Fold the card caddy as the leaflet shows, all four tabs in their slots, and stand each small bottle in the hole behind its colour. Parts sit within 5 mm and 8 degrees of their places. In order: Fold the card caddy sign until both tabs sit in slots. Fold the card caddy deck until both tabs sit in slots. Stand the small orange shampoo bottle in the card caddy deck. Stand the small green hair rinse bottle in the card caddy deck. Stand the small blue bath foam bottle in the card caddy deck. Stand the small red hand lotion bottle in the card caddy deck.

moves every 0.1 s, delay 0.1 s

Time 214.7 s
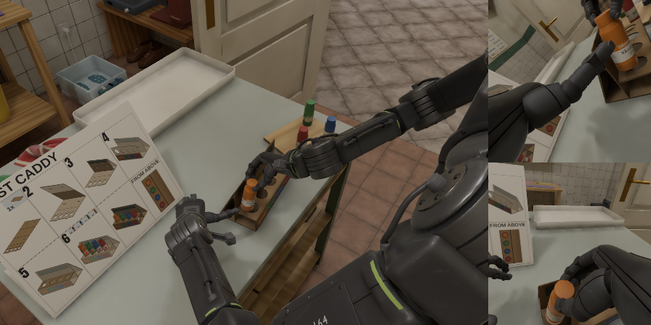C546 R509667401447583482468500595019t512522604i520554605m506554605r491536547l482535543e606626423 L477684383497597524511524404038t598461541i522413605m504407605r489406601l472423591e508623286

hold
hold
R501500500502501497500
R501500499503500494500
R501500499504500491500t504523492
R501501500504500490500
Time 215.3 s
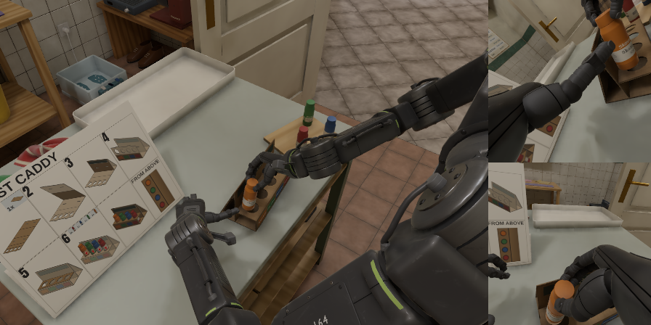C546 R509668401450585484468500595019t512522604i520554605m506554605r491536547l482535543e605626422 L477684383497597524511524404038t598461541i522413605m504407605r489406601l472423591e508623286

R501502500503500492500
R501504500
R502505500
R502505500e498499501
R502505500
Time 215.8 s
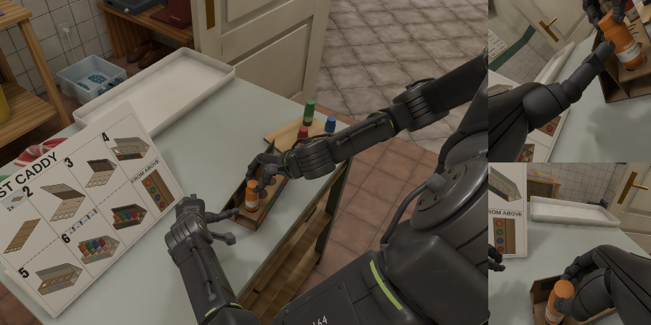C546 R509669401458590486468499595019t513522604i520554605m506554605r491536547l482535543e602626422 L477684383497597524511524404038t598461541i522413605m504407605r489406601l472423591e508623286

R502505500
hold
hold
R501500500
hold
hold
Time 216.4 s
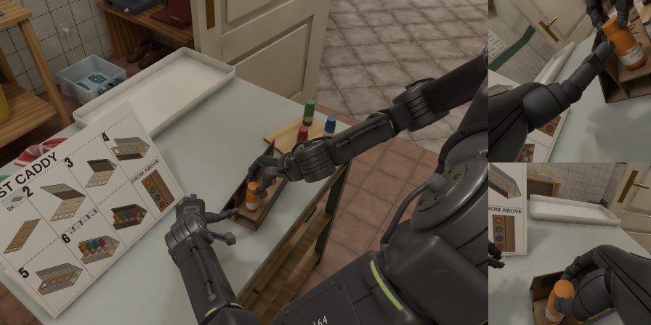C546 R509671401458590486468499595019t513522604i520554605m506554605r491536547l482535543e602626422 L477684383497597524511524404038t598461541i522413605m504407605r489406601l472423591e508623286

hold
R501503500
R501506500
R501510500
R501512500
R501513500
R501514500
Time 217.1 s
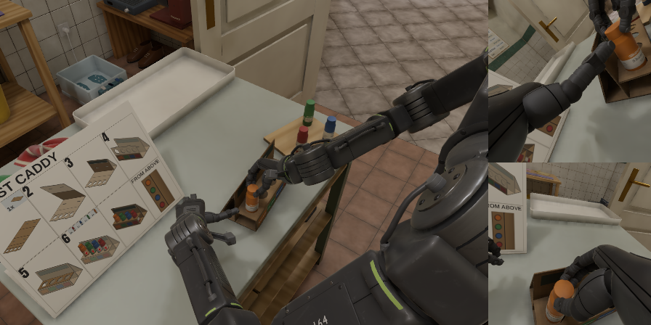C546 R509674402458590486468499595019t513522604i520554605m506554605r491536547l482535543e602627421 L477684383497597524511524404038t598461541i522413605m504407605r489406601l472423591e508623286

R501514499
R501513499
R502512499
R502510500
R502507500
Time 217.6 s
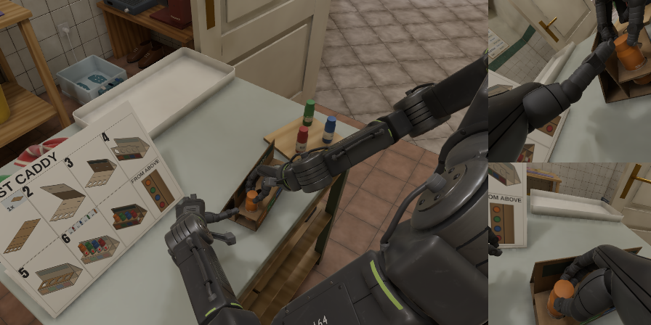C546 R509679401458589486468499595019t513522604i520554605m506554605r491536547l482535543e602628419 L477684383497597524511524404038t598461541i522413605m504407605r489406601l472423591e508623286

hold
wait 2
Rt501512497i499493498m499495498
Rt499500500i500499500m500499500
Rt500499500i500501500m500501500
Rt500499500i500502500m500502500
